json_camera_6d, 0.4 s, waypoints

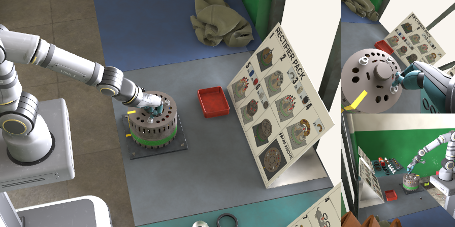R -55 10 1499, 2 65 76, 98 -15 10, 0, tips 23 59 91, 15 39 103, 5 38 53. Base. Camera 1279, -2 -65 -76
{"arm": {"position": [-0.055, 0.010, 1.499], "rotation": [-0.176, -0.747, 0.641, 0.984, -0.149, 0.096], "gripper": 0.000, "thumb": [0.023, 0.059, 0.091], "index": [0.015, 0.039, 0.103], "middle": [0.005, 0.038, 0.053]}, "base": [0.000, 0.000, 0.000]}

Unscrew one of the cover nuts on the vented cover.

{"arm": {"position": [-0.060, 0.005, 1.484], "rotation": [-0.175, -0.747, 0.641, 0.984, -0.144, 0.101], "gripper": 0.012, "thumb": [0.015, 0.022, 0.105], "index": [0.013, 0.060, 0.106], "middle": [0.005, 0.036, 0.062]}, "base": [0.000, 0.000, -0.001]}
